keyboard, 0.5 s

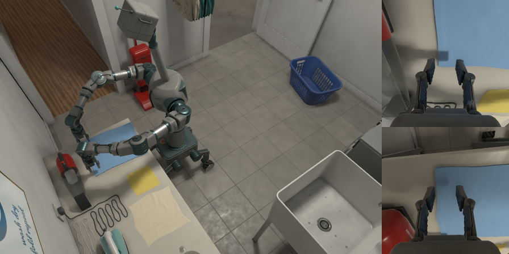R -706 1502 1013, 2 100 1, 86 -2 52, 42. L -594 1497 810, 0 100 0, 85 0 52, 41. Base. Camera 2310, 0 80 60, 100 0 0

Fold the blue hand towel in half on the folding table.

R> a2 f1 s1 e1 L> a2 f1 s1 e1
